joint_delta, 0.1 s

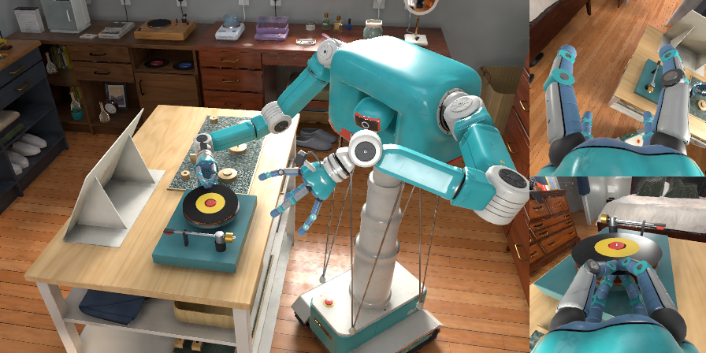R joints 29 23 3 55 105 -75 41, 564 -241 97, 37 92 -13, 63 -35 -69, 0, tips 0 -6 122, 6 0 122, 0 7 122, -7 0 122. L joints 64 69 -42 106 -109 58 -4, 593 259 374, 71 -35 -61, 25 -68 69, 126, tips 0 73 123, 73 0 123, 0 -73 123, -73 0 123. Torso joints 474. Base. Camera 1029 941 1026, -41 -71 -58, -86 52 -3

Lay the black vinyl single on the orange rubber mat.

R500505493510490506513500t500511493i480498486m501485491r514498491 B500500500
